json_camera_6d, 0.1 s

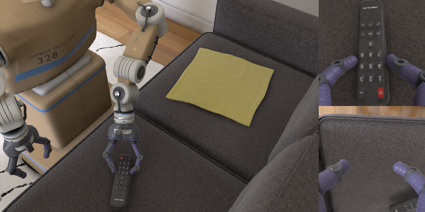R -346 161 924, 1 65 76, 62 -60 50, 62, tips 0 -40 146, 0 39 147. L -110 193 1015, -4 99 13, -100 -4 5, 38, tips 0 27 145, 0 -28 146. Camera 942, -1 -65 -76
{"right": {"position": [-0.346, 0.161, 0.924], "rotation": [-0.784, -0.467, 0.410, 0.621, -0.603, 0.500], "gripper": 0.062, "thumb": [0.000, -0.040, 0.146], "index": [0.000, 0.039, 0.147]}, "left": {"position": [-0.110, 0.193, 1.015], "rotation": [-0.050, 0.132, -0.990, -0.998, -0.043, 0.045], "gripper": 0.038, "thumb": [0.000, 0.027, 0.145], "index": [0.000, -0.028, 0.146]}}

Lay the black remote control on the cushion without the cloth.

{"right": {"position": [-0.346, 0.161, 0.924], "rotation": [-0.784, -0.467, 0.410, 0.621, -0.603, 0.501], "gripper": 0.062, "thumb": [0.000, -0.039, 0.146], "index": [0.000, 0.039, 0.147]}, "left": {"position": [-0.110, 0.196, 1.019], "rotation": [-0.050, 0.131, -0.990, -0.998, -0.043, 0.045], "gripper": 0.023, "thumb": [0.000, -0.001, 0.135], "index": [0.000, 0.010, 0.128]}}
